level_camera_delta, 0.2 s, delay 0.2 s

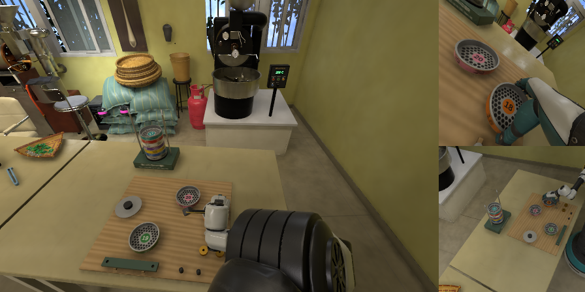R -15 724 441, 0 100 7, 10 -7 99, 96, tips 15 -13 121, 21 111 121, 4 106 125, -13 103 122, -28 101 104. Base. Head -62 38. Camera 748, 0 62 78, 100 0 0

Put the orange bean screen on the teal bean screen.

R500493500500500500496t500506501i499491504m500493501r500499500l500501500 B500500500 E501500
